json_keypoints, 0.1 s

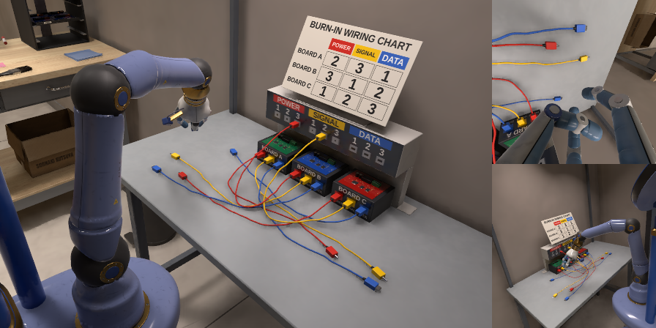R 483 260 1032, 26 48 -84, 41 73 54, 33, tips 0 28 102, 20 11 146, -20 12 146. Base. Camera -133 -618 1569, 59 61 -53, 73 -68 3
{"arm": {"points": [451.6, 202.9, 1132.5, 471.7, 240.5, 1017.2, 493.6, 279.5, 1046.1], "thumb": [0.0, 28.0, 102.1], "index": [19.6, 11.3, 146.5], "middle": [-20.1, 11.6, 146.2]}, "base": [0.0, 0.0, 0.000]}

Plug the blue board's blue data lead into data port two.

{"arm": {"points": [432.6, 230.0, 1112.8, 446.4, 269.4, 997.2, 462.0, 311.6, 1025.6], "thumb": [0.0, 27.8, 101.5], "index": [20.3, 11.2, 146.5], "middle": [-20.2, 11.6, 146.0]}, "base": [0.2, 0.0, 0.000]}
